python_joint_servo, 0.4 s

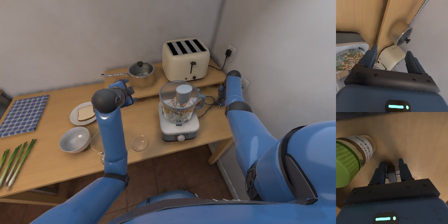R joints 31 55 33 0 -88 -126, 622 -545 19, 0 0 -100, -100 -9 0, 38. L joints -20 25 130 -3 -101 -65, 585 41 300, 78 -24 -58, 63 23 74, 78. Torso joints 587. Base. Camera 103 -19 726, 59 -15 -79, -25 -97 0
right.servo_j([0.547, 0.958, 0.571, 0.003, -1.527, -2.208])
right.gripper.move(0.038)
left.servo_j([-0.351, 0.434, 2.273, -0.044, -1.759, -1.129])
left.gripper.move(0.078)
torso.move(0.587)
base.move(0.000, 0.000, 0.000)

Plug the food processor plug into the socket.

right.servo_j([0.545, 0.946, 0.605, 0.003, -1.549, -2.205])
right.gripper.move(0.000)
